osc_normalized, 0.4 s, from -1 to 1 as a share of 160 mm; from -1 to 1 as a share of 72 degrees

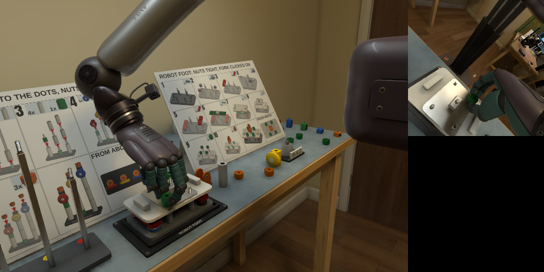R 431 162 76, 0 0 -100, -97 -25 0, 14, tips 15 33 123, 24 63 125, 6 62 125, -10 40 65, -22 39 58. Base. Camera 52 398 329, 71 -63 -31, -68 -73 -6

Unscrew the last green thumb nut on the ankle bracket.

[-0.004, 0.006, 0.001, -0.001, 0.001, 0.161, 1.00, 0.006, 0.047, -0.026, 0.000, -0.029, -0.015, -0.002, -0.029, -0.014, 0.000, 0.000, -0.016, 0.002, 0.004, -0.015, 0.000, 0.000, 0.000]
